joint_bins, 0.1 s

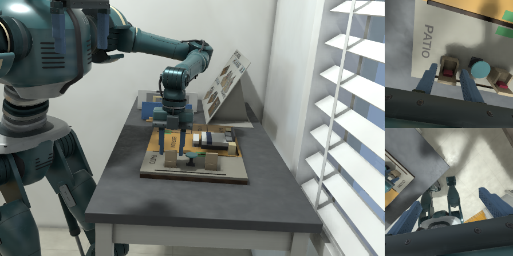R joints 110 41 -65 116 -57 115 -95, 316 -156 379, 0 0 -100, 0 -100 0, 110. L joints 76 45 -92 122 -104 85 16, 362 147 67, 0 0 -100, 88 48 0, 44. Torso joints 384. Base. Camera 915 -788 487, -44 84 -31, 87 48 7

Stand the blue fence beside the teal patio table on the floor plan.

128 128 128 128 128 128 128 255 131 138 132 130 134 130 125 66 128 128 128 128
